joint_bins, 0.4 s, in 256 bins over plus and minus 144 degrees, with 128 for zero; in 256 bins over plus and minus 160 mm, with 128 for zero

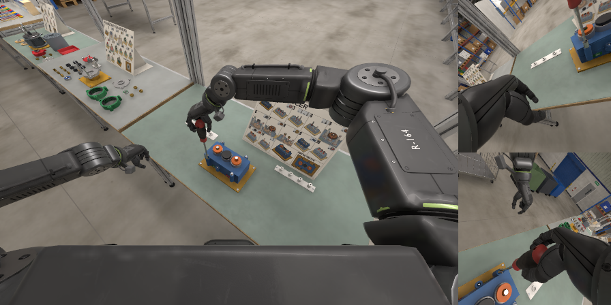R joints 94 14 -100 87 100 -46 -11, 499 101 1145, 0 -3 -100, 18 98 -3, 37, tips 13 14 104, 20 64 105, 5 64 105, -8 33 54, -18 32 50. L joints 39 87 -66 127 42 -42 50, 421 324 1042, 0 0 -100, -99 17 0, 10, tips 13 -24 105, 13 -56 106, 5 -37 62, -9 -34 55, -18 -33 50. Torso joints 893. Base. Head 0 56. Camera 125 2 1551, 56 0 -83, 0 -100 0

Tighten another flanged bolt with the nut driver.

126 118 132 108 141 106 88 87 128 132 128 128 124 128 129 124 128 128 129 129 128 128 128 128 128 128 128 128 128 128 30 128 128 128 128 128 128 128 128 128 128 128 128 128 128 128 129 128 128 128 128 128
